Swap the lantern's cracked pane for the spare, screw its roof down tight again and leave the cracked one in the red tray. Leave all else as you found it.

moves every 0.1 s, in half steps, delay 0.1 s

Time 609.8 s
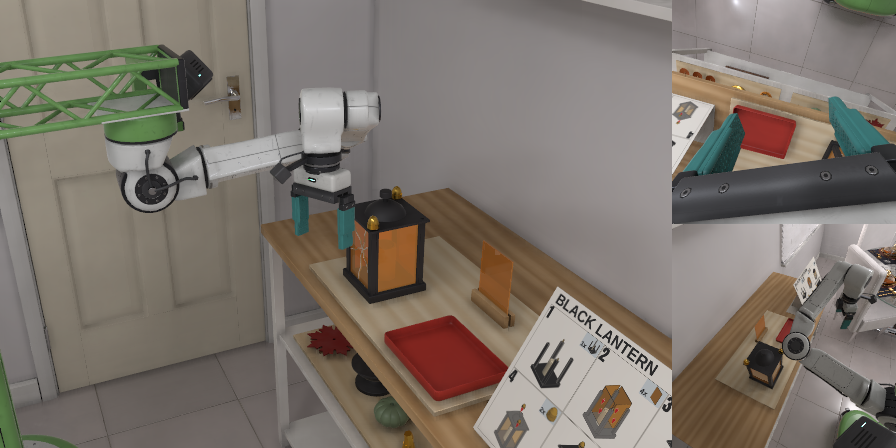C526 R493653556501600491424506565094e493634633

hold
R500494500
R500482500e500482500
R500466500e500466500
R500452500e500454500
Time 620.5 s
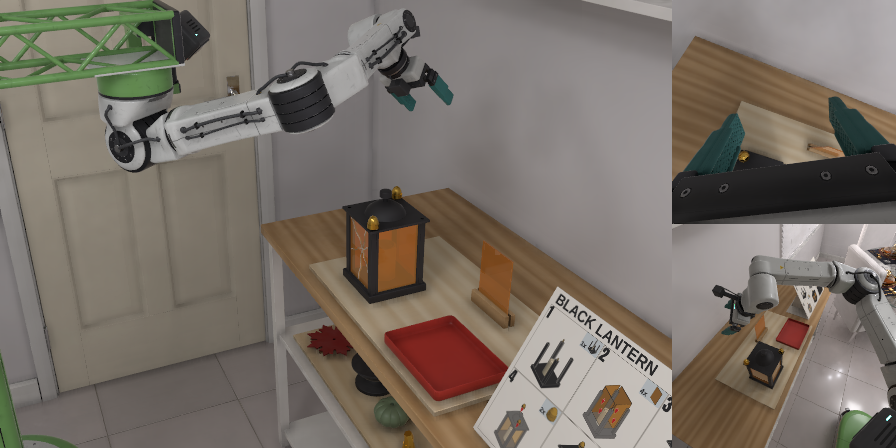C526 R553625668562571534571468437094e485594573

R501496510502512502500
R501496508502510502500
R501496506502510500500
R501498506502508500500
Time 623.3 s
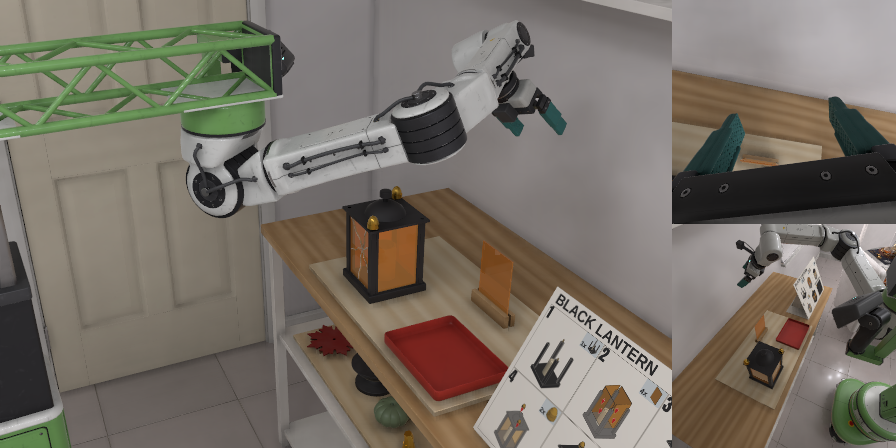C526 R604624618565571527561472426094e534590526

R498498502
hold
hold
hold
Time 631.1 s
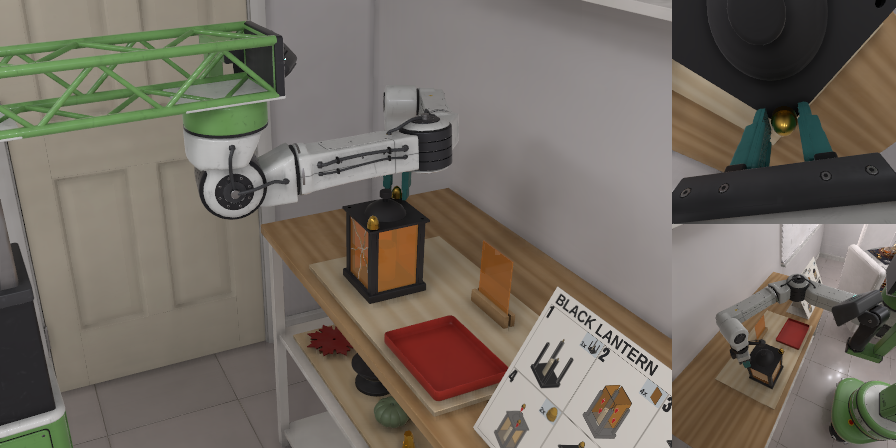C526 R535683669500600500406500533037e541620587

R500498500500544500500
R500498500500584500500
R500500500500602500500
R500500500500606500500e500502500
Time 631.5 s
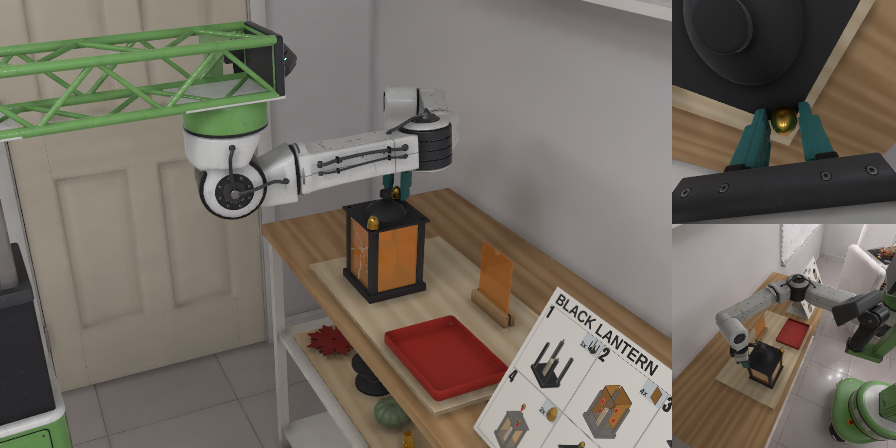C526 R535683669500600500427500568033e541619587

R500498500500606500500
R500498498500606500500
R500498498500606500500
R500500500500606500500
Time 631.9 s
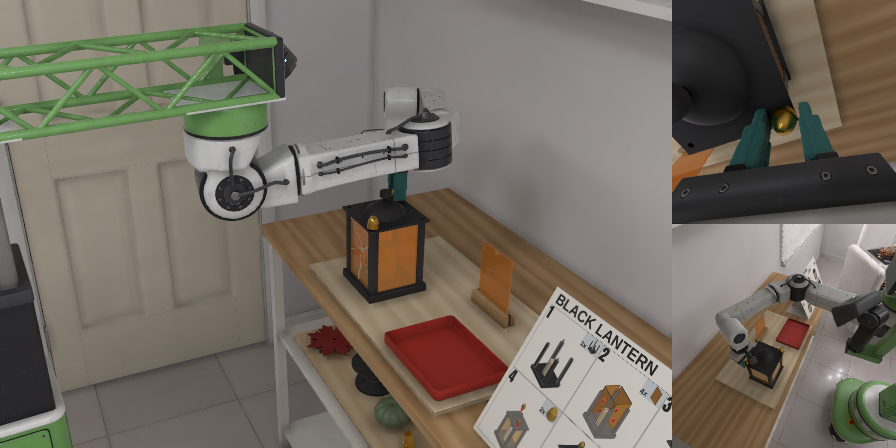C526 R535683669500600500487500599033e541619587

R498500500500606500500
R498500500500606500500
R500500500500606500500
R500498500500606498500e500500500
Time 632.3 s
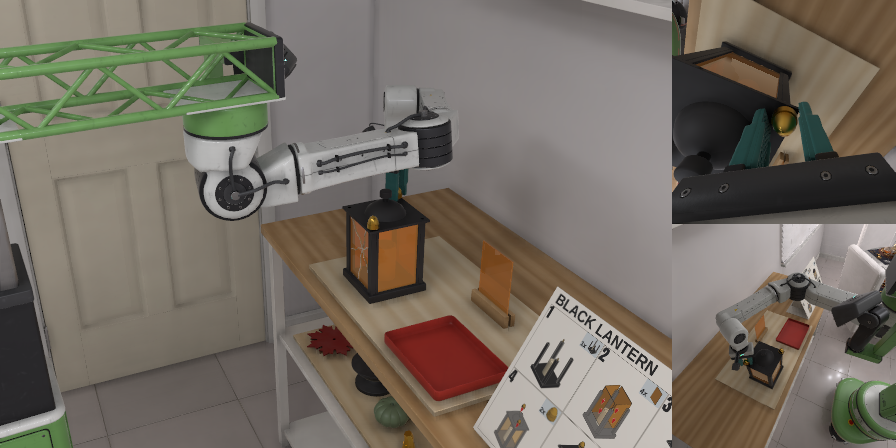C526 R535683669500600500560500580033e541618587

R500498500500606498500
R498500500500608500500
R500500500500608500500
R500498500500606500500
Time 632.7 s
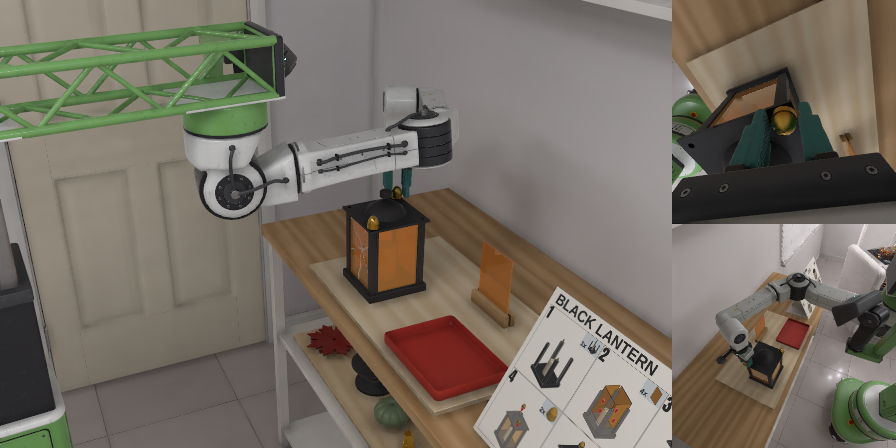C526 R535683669500600499599500513033e541618588

R500498500500606500500
R500500498500606500500
R500500498500606500500
R500500500500606500500
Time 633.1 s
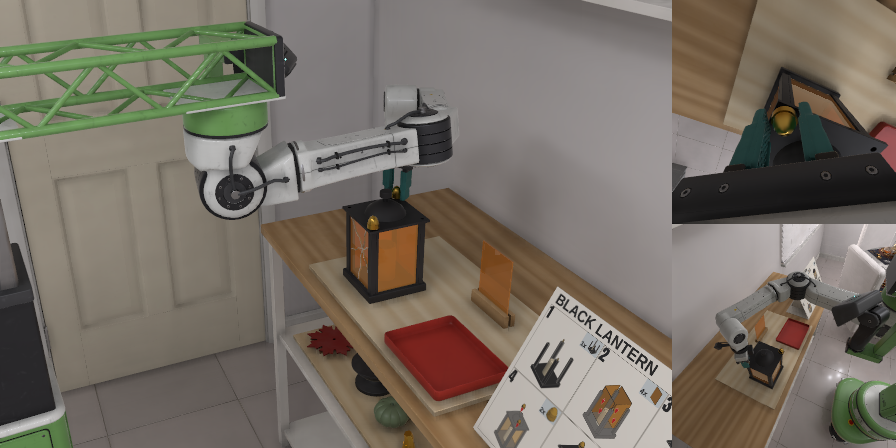C526 R535683669500600500579500439033e541617588

R500498500500606500500
R500498500500606500500
R500500500500606498500
R500500500500606500500
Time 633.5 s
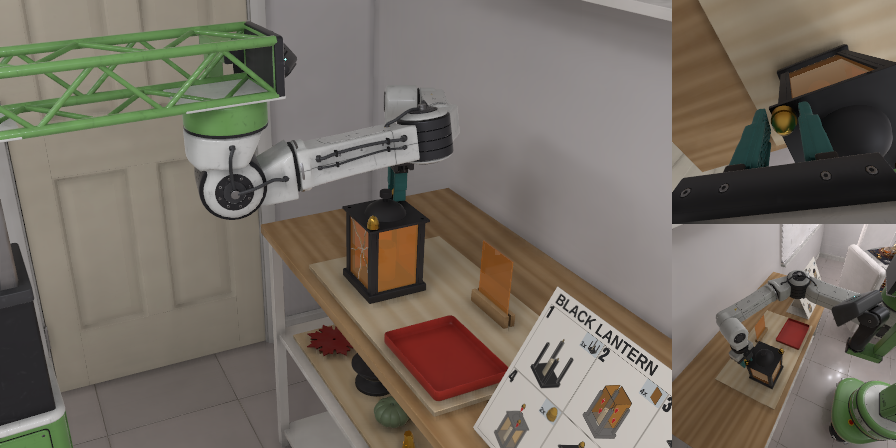C526 R535683669499600500513500401033e541615587

R498498500500606500500
R500498498500606500500e500498500
R498500500500606500500
R500500500500600500500
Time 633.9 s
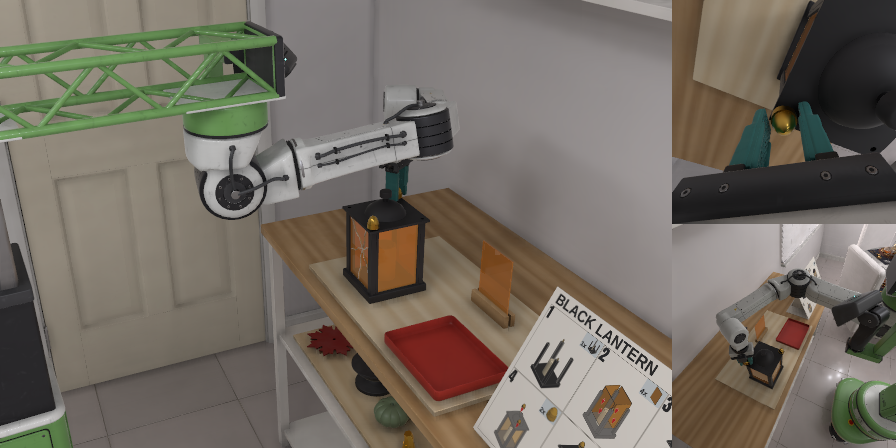C526 R535683669500600500432500427033e540614588

R500498500500564500500
hold
hold
hold
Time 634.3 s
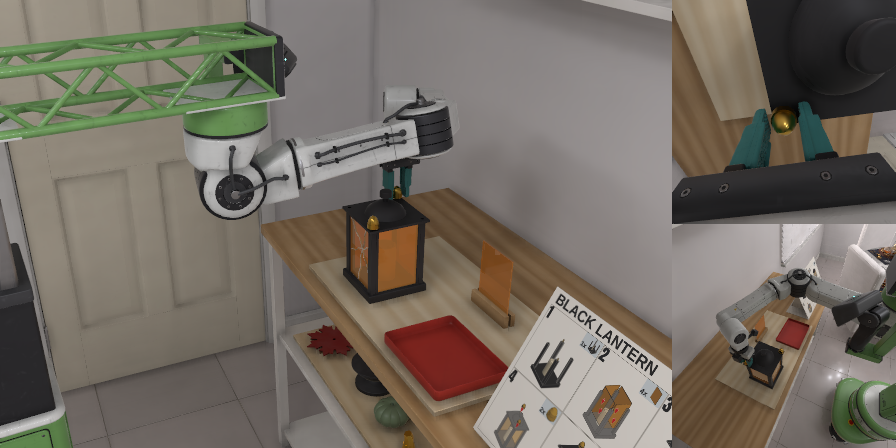C526 R535683669500600500410500457033e540613588

R500500500500500500467
hold
hold
hold
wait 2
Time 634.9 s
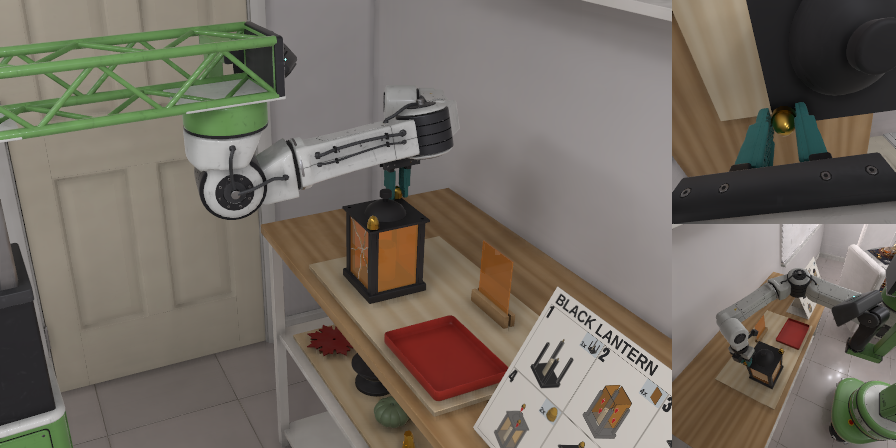C526 R535683669500600500409500457025e540613588

R500498500500492500500
R500498500500456500500
R500498500500418500500
R500498500500398500500
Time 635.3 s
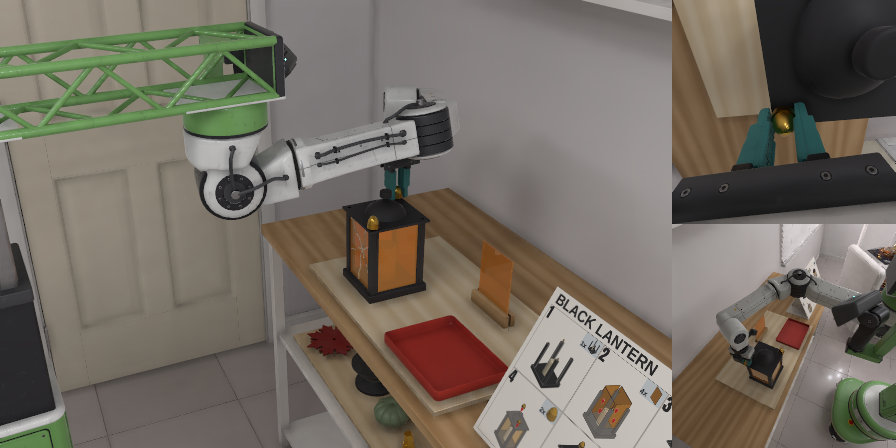C526 R535683669500600500416500446024e540613588

R500498500500394500500
R500498500500394500500
R500498500500394500500
R500498500500394500500
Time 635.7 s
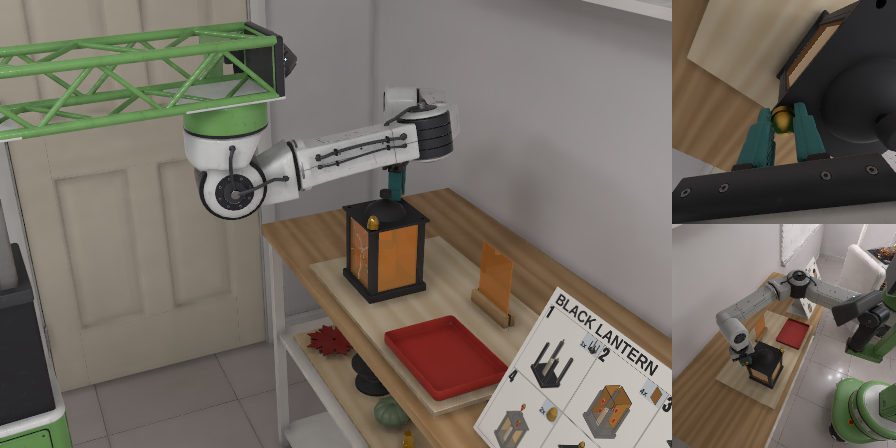C526 R535683669500600500487500401024e541615587

R500498500500394500500
R500498500500394500500
R500498500500394500500
R500498500500394500500
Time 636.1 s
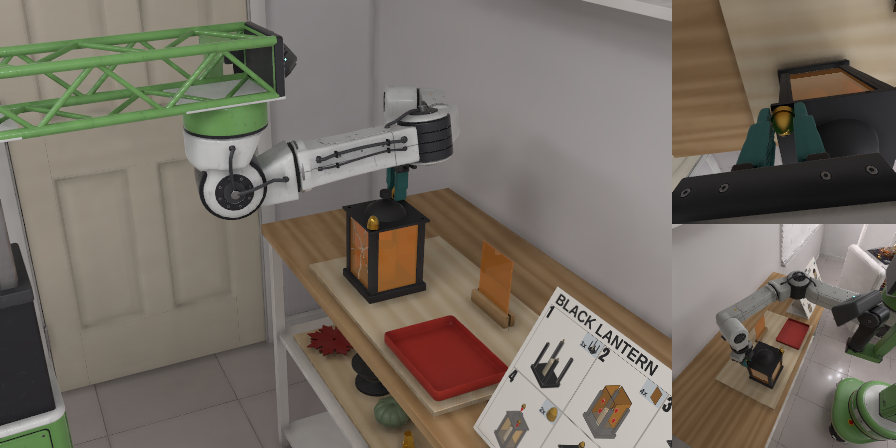C526 R535683669500600500552500415024e541616587

R500498500500392500500
R500498500500392500500
R500498500500394500500
R500498500500394500500
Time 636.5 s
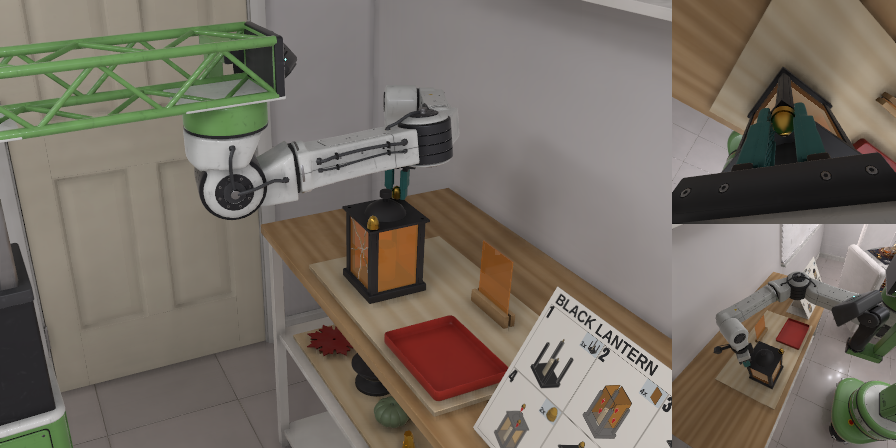C526 R535683669500600500597500477024e541617587

R500498500500394500500
R500498500500394500500
R500498500500394500500
R500498500500394500500
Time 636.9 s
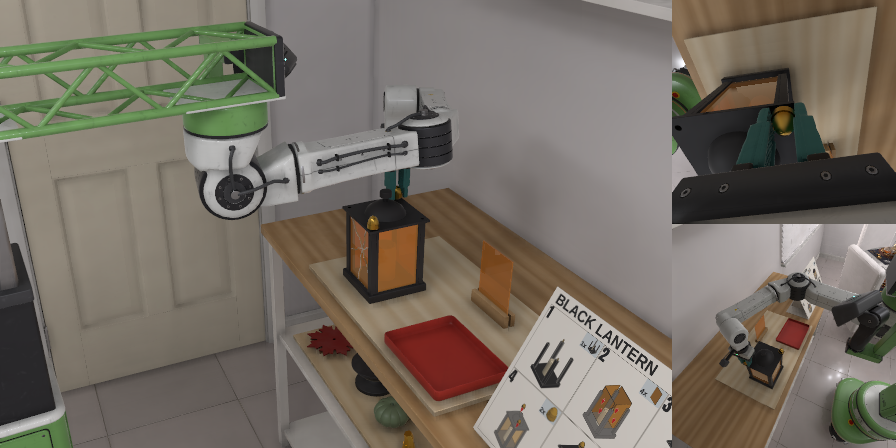C526 R535683669500600500585500553024e541618587

R498500500500394500500
R498500500500394500500
R500498500500392500500
R500500500500392500500
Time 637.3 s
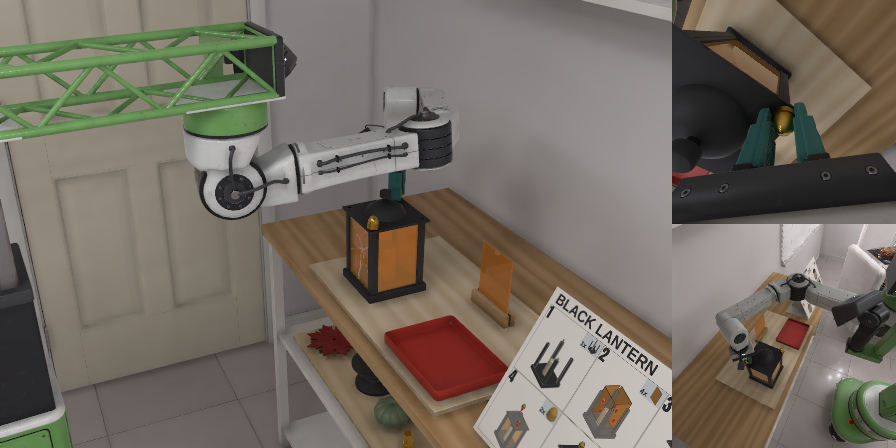C526 R535683669500600500523500597024e541619587

R500500500500394500500
R500500500500394500500
R498500500500394500500
R498500500500394500500
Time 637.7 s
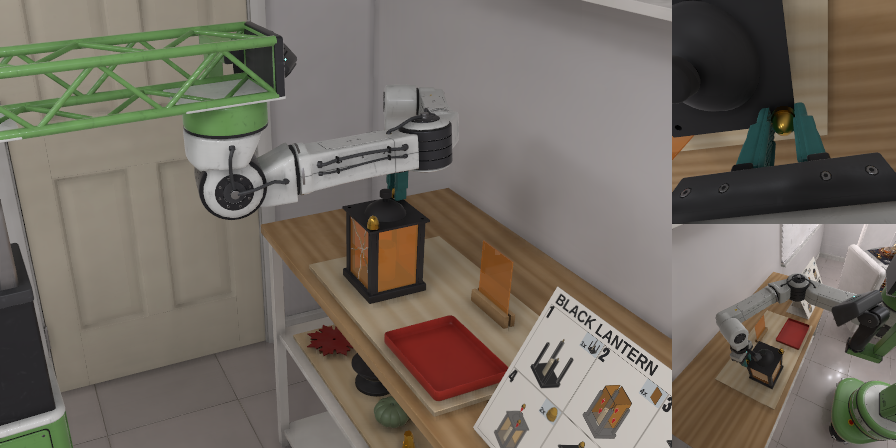C526 R535683669500600500439500579024e541620587

R498500500500400500500
R500500500500436500500
hold
hold
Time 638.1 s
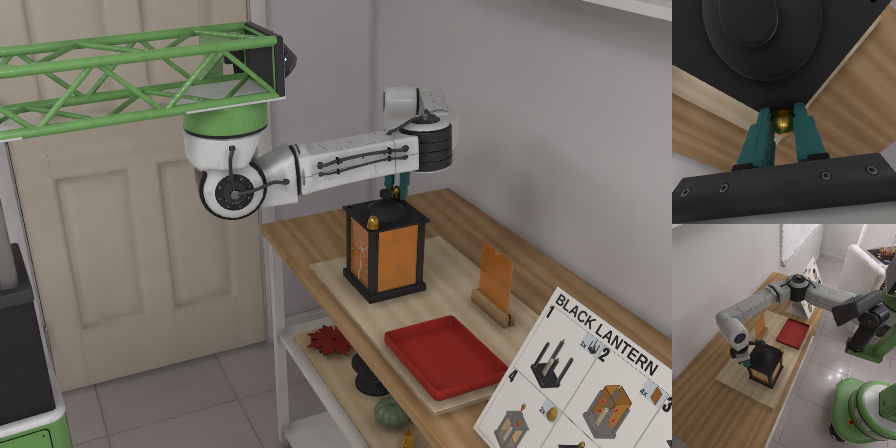C526 R535683669500600500406500535024e541620587

R500500500500500500500
hold
R498500500500500500515
R498500500500500500509
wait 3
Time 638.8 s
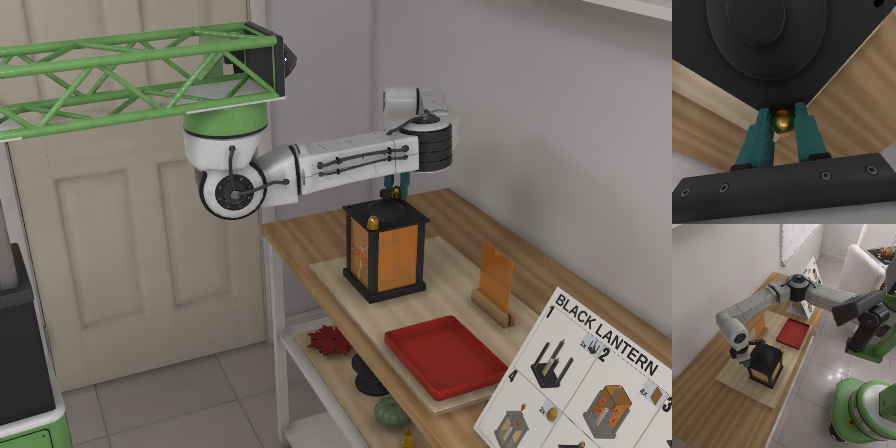C526 R535683670500600500406500533030e541620587

hold
hold
hold
hold
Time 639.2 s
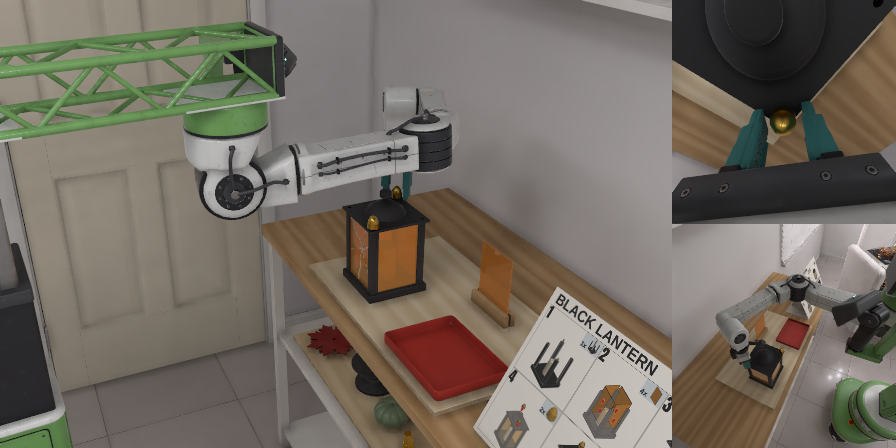C526 R535683670500600500406500533037e541620587

hold
R500498500500508500500
R500498500500544500500
R500498498500582500500
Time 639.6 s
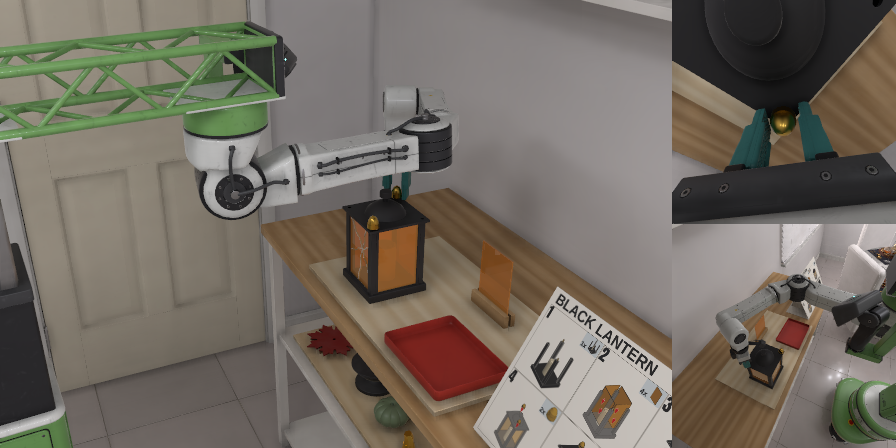C526 R535683670500600500408500539033e541620587

R500500498500602500500
R500500500500606500500
R500500500500606500500
R500498500500606500500e500502500
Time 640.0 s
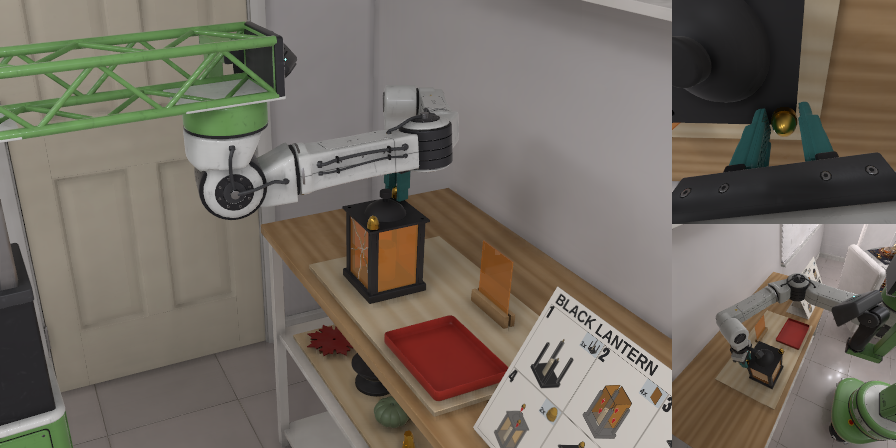C526 R535683669500600500450500586033e541619587

R500498500500606500500
R500500500500606500500
R500500500502606500500
R500500500502606500500
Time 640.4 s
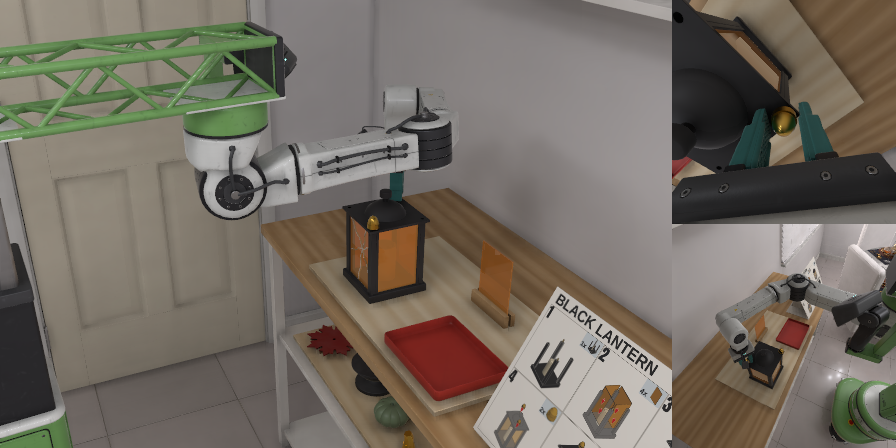C526 R535683669500600500525500597033e541619587

R500498498500606500500
R500498500500606500500
R500500500500608500500
R498500500500608500500
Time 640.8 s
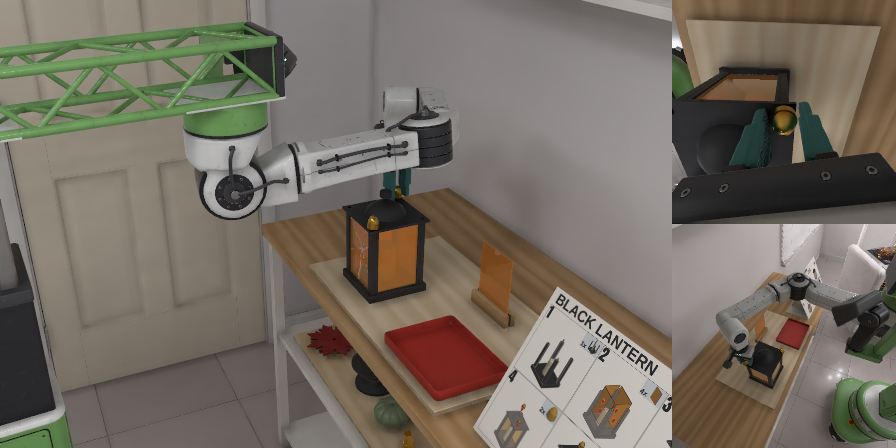C526 R535683669500600500586500551033e541618587

R498498500500606500500
R500498500500606500500
R500500498500606500500
R500500498500606500500e500502502
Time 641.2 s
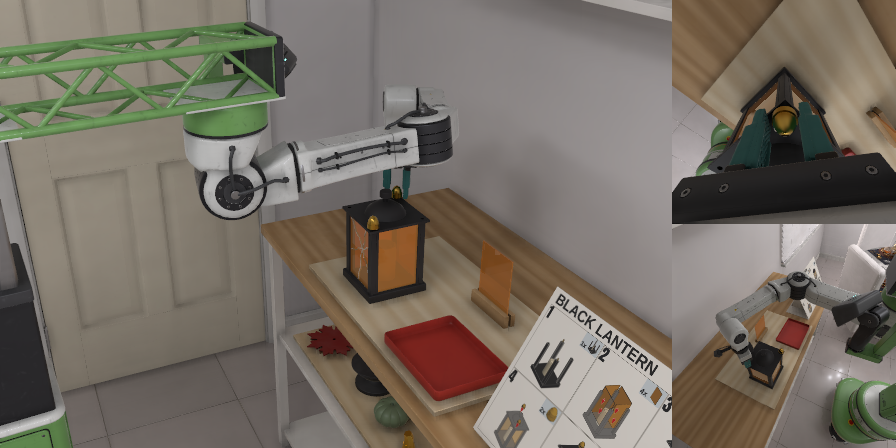C526 R535683669500600500594500465033e541616587

R500500500500606500500
R500500500500606500500
R500498500500606500500
R500498500500606500500
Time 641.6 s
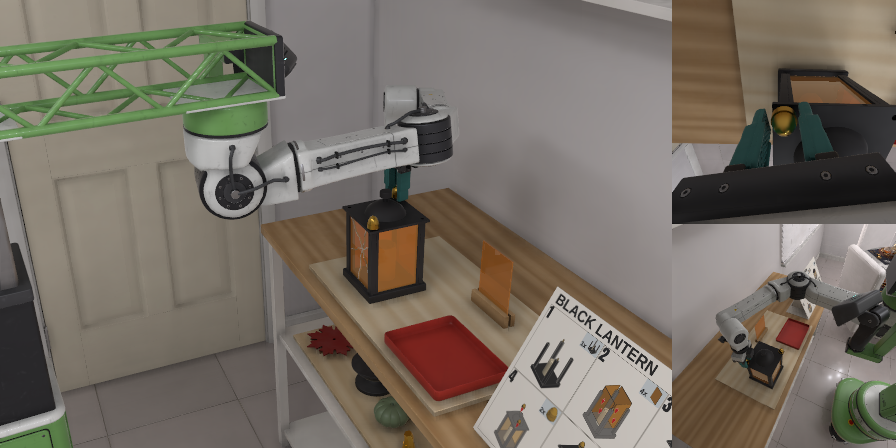C526 R535683669500600500550500414033e541616588

R500500500500606500500
R498500500500606500500
R500498500500606500500
R500498500500606500500
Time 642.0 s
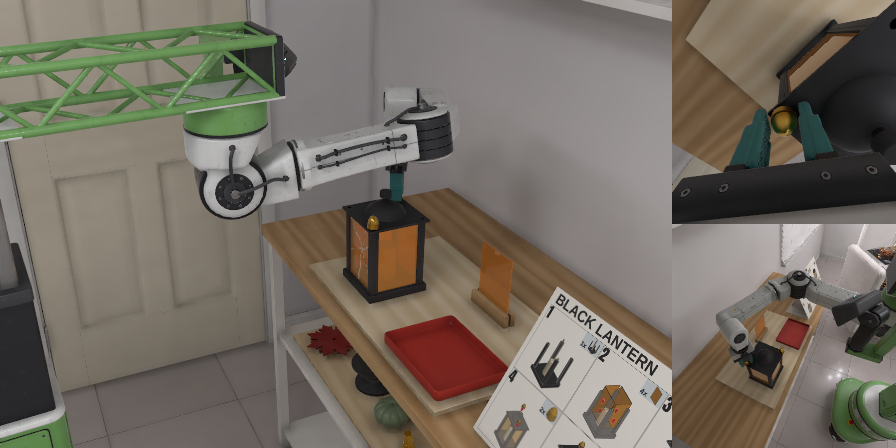C526 R535683669500600500474500403033e541615588

R500498500500606500500
R498500500500600500500
R500500498500564500500
hold
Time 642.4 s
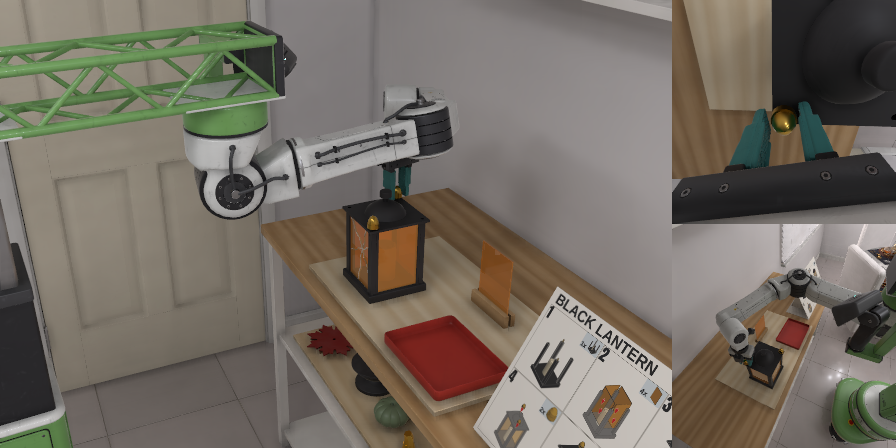C526 R535683670500600500414500448033e540613588

hold
hold
R500498500500500500467
hold
hold
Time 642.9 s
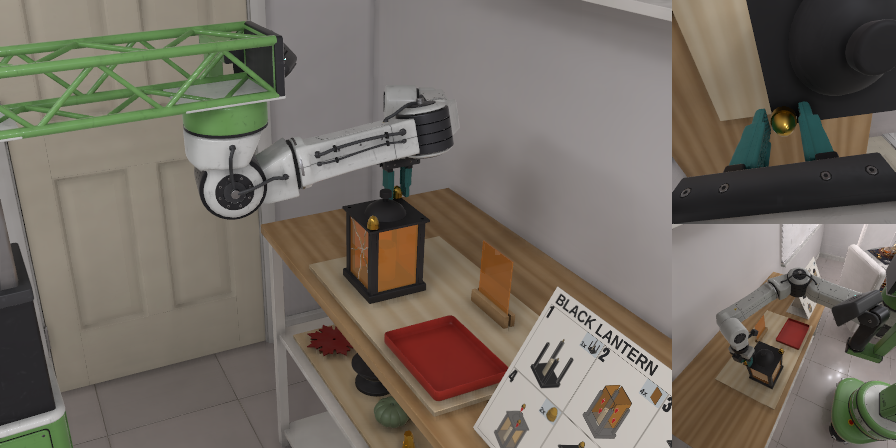C526 R535683669500600500410500457033e540613588

hold
hold
hold
R498500500500492500500
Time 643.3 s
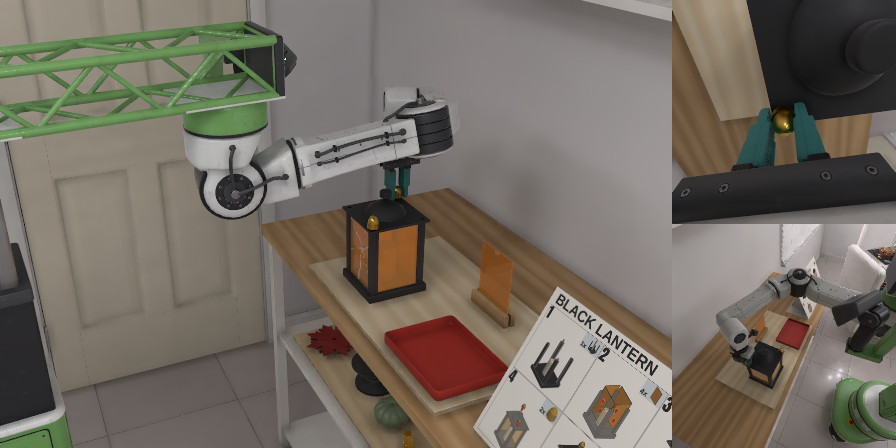C526 R535683669500600500410500457024e540613588

R498500500500456500500
R498500500500418500500
R500500500500398500500
R500500500500394500500
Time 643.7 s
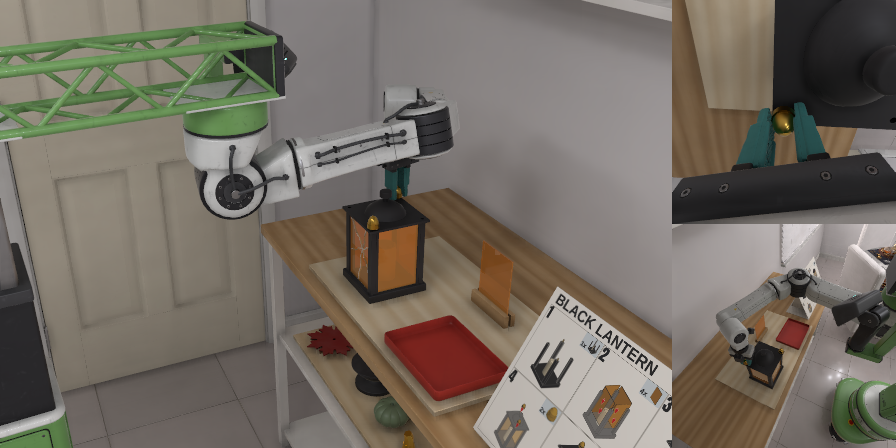C526 R535683669500600500427500432024e540613588

R500500500500394500500
R498500500500394500500
R498500500500394500500
R498500500500392500500
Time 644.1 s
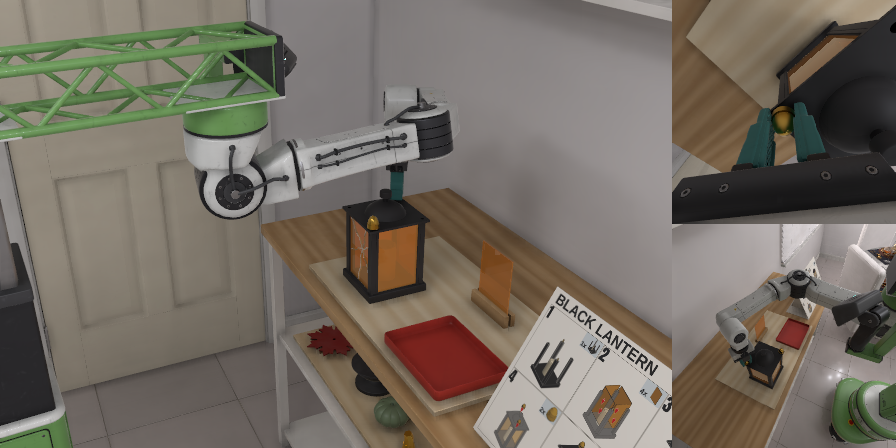C526 R535683669500600500496500400024e541615588

R498500500500392500500
R498500500500394500500
R498500500500394500500
R498500500500394500500
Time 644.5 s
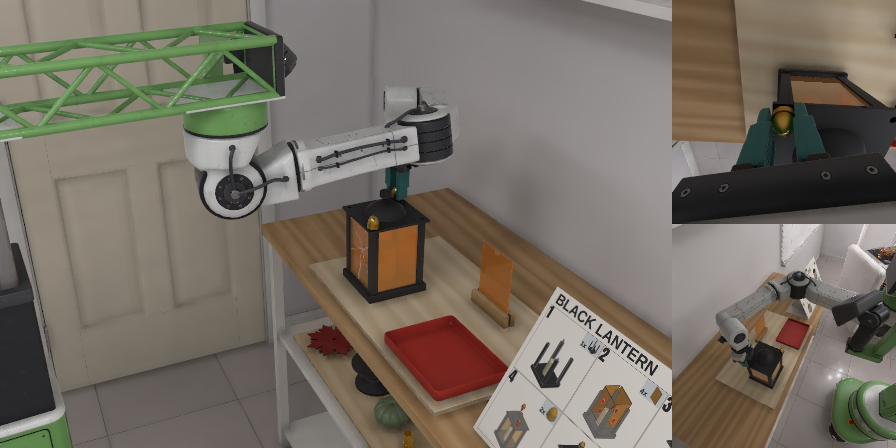C526 R535683669500600500568500427024e541616588

R500500500500394500500
R500500500500394500500
R500500500500394500500
R500500500500394500500
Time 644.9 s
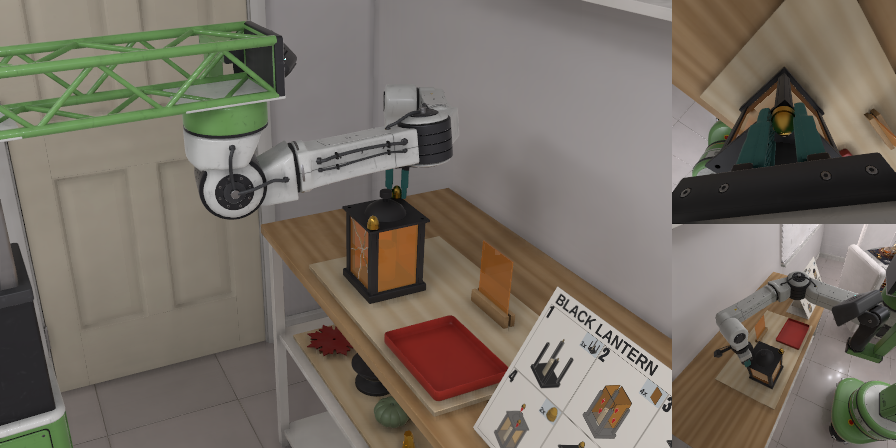C526 R535683669500600500600500506024e541617587

R500500500500394500500
R500500500500394500500
R500500500500392500500
R500500500500392500500
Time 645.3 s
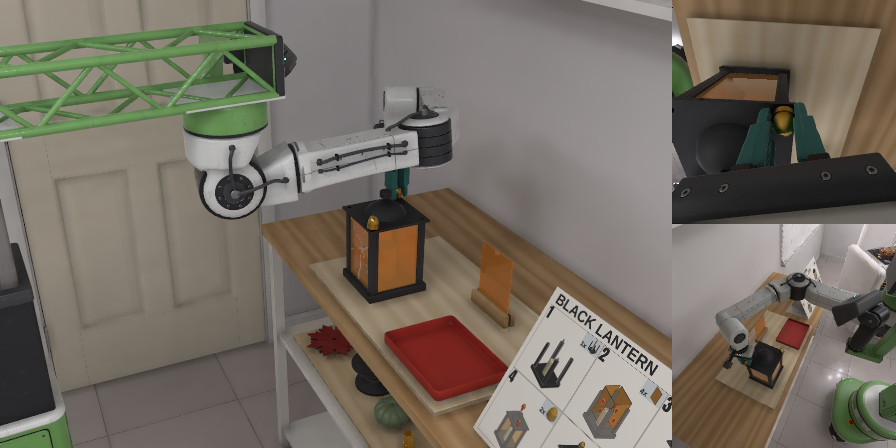C526 R535683669500600500566500575024e541618587

R500500500500394500500
R500500500500394500500
R500500500500394500500
R500500500500394500500
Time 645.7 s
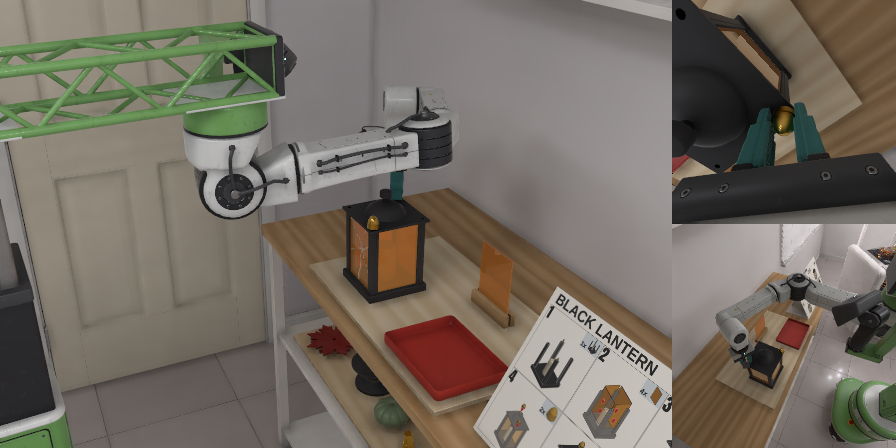C526 R535683669500600500494500600024e541619587

R500500500500394500500
R500500500500394500500
R500500500500394500500
R500500500500400500500
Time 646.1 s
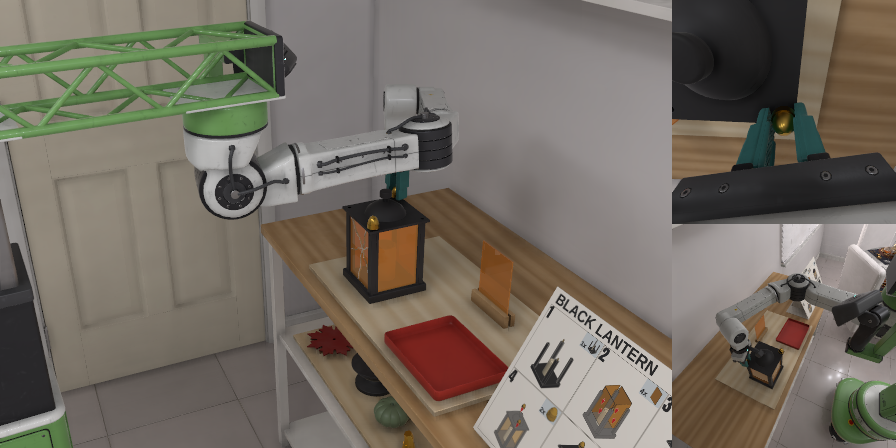C526 R535683669500600500432500573024e541619587

R498500500500436500500
hold
hold
hold
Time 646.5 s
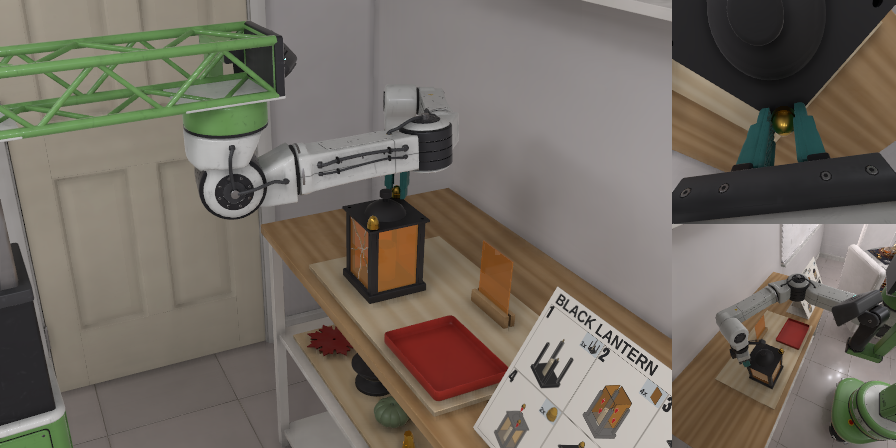C526 R535683669500600500406500534024e541620587

R500500500500500500514
R500500500500500500509
hold
hold
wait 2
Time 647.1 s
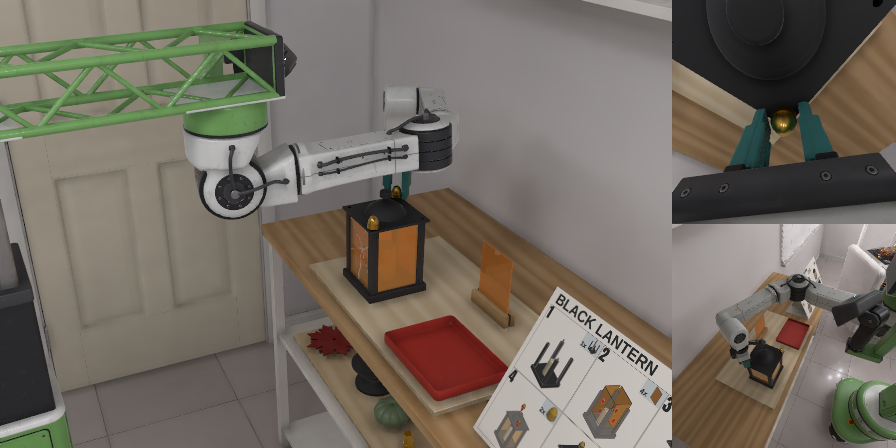C526 R535683669500600500406500534033e541620587

R500498500500524500500
R500498500500566500500
R498498500500594500500
R498500500500604500500e500504500
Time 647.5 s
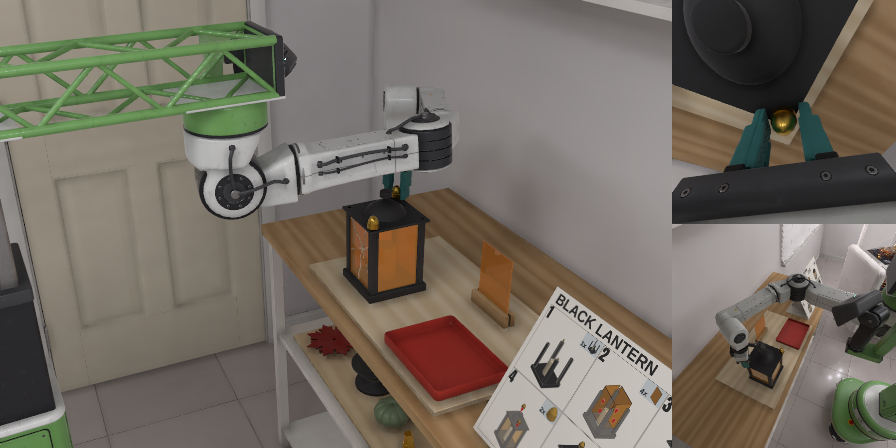C526 R535683670500600500427500568033e541619587

R500500500500606500500
R500500498500606500500
R500498498500606500500
R500498500502606500500
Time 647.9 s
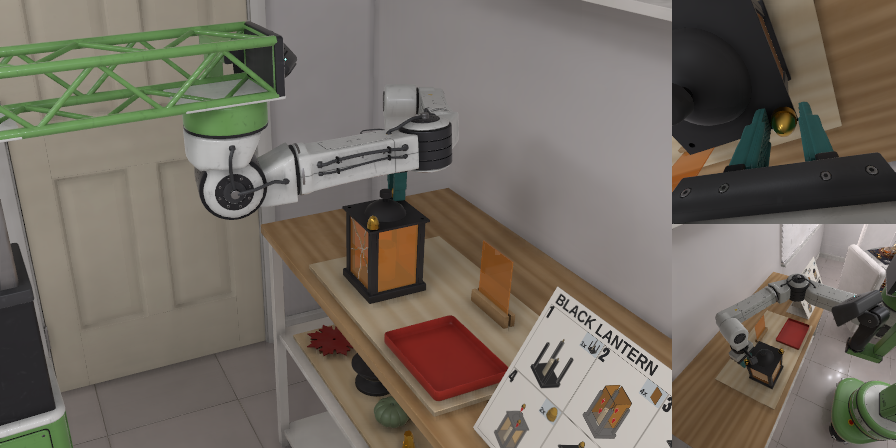C526 R535683669500600500487500599033e541620587

R500500500502606500500
R500500500500606500500
R500500500500606500500
R500498500500606500500
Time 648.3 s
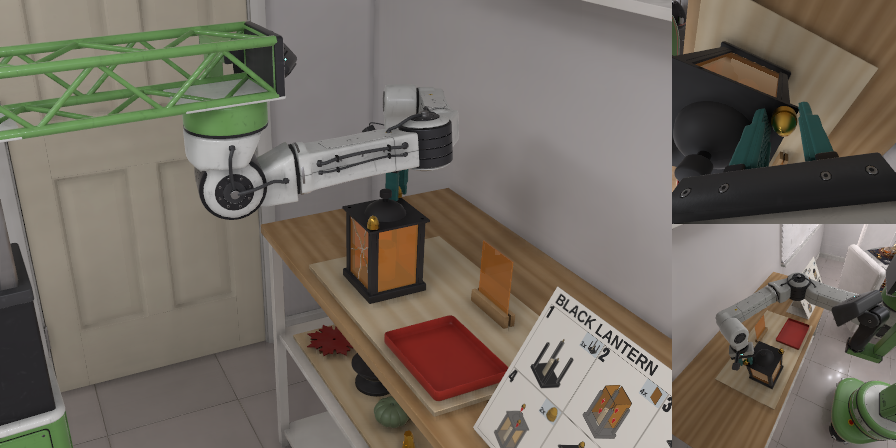C526 R535683670500600500568500573033e541618587

R500500498500608500500
R500500500500608500500
R498498500500606500500
R498498500500606500500
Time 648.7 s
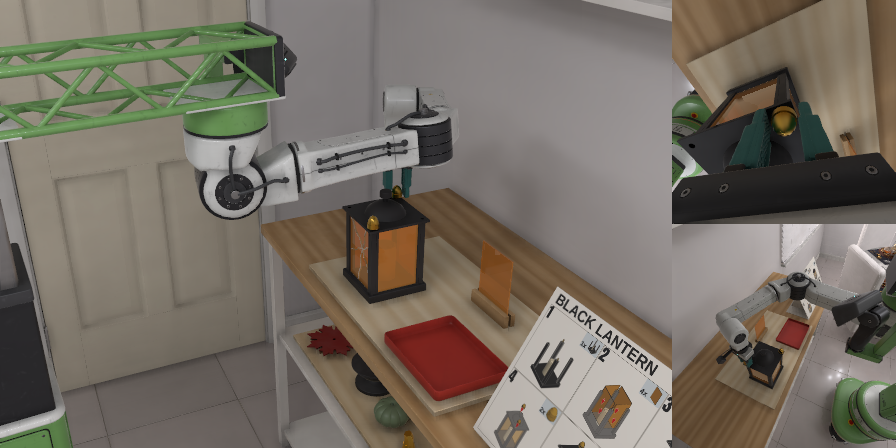C526 R535683669500600500599500513033e541617587

R500500500500606500500
R500500500500606500500e500500500
R500498500500606500500
R500498498500606500500
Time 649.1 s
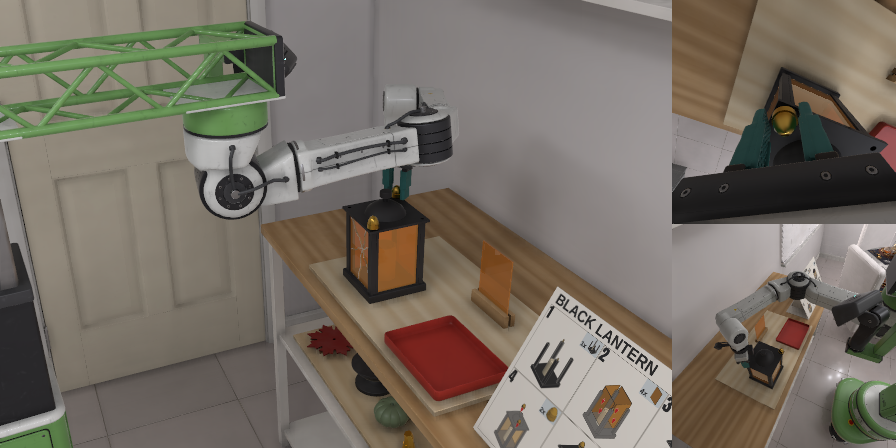C526 R535683670500600500573500432033e541617588

R500500498500606500500
R500500500500606500500
R500500500500606500500
R500498500500606500500
